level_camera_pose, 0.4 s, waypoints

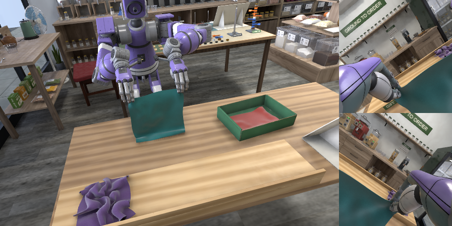R -190 427 738, 9 90 -42, 20 -43 -88, 0, tips 15 39 125, 20 51 126, 5 49 126, -13 47 121. L 12 428 792, 10 90 -42, -20 43 88, 0, tips 14 -40 125, 20 -51 126, 5 -48 126, -13 -47 122. Base. Camera 658, -4 57 82, 100 7 0
R452607434509590458520457412000t500500500i500500500m500500500r500500500 L503607448510590458480543588000t500500500i500500500m500500500r500500500 B500500500

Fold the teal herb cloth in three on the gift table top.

R453603433510589456519455413000t502520493i499487495m500494497 L503603447510589456481545587000t503481493i499514495m500507497r500499500
